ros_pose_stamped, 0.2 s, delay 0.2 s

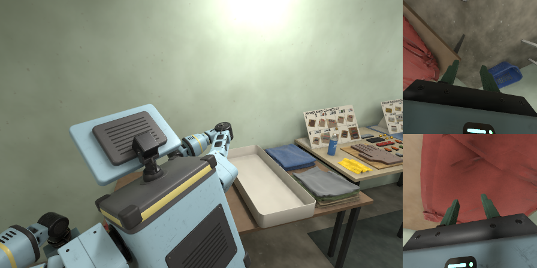R 331 -277 190, 10 0 -99, 0 100 0, 51. L 333 282 192, 10 0 -100, 0 100 0, 50. Base. Camera -435 273 906, 64 -66 -40, -74 -66 -9
right_pose: {position: {x: 0.3306, y: -0.2772, z: 0.1900}, orientation: {x: 0.000, y: 0.999, z: 0.001, w: 0.050}}
right_gripper: {position: 0.0505}
left_pose: {position: {x: 0.3333, y: 0.2820, z: 0.1919}, orientation: {x: 0.000, y: 0.999, z: -0.001, w: 0.050}}
left_gripper: {position: 0.0500}
base: {forward: 0.0000, left: 0.0000, turn_left: 0.000}

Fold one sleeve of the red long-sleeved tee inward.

right_pose: {position: {x: 0.3299, y: -0.2763, z: 0.1905}, orientation: {x: 0.000, y: 0.999, z: 0.000, w: 0.051}}
left_pose: {position: {x: 0.3325, y: 0.2829, z: 0.1919}, orientation: {x: -0.001, y: 0.999, z: -0.001, w: 0.050}}
base: {forward: -0.0126, left: 0.0305, turn_left: -0.133}
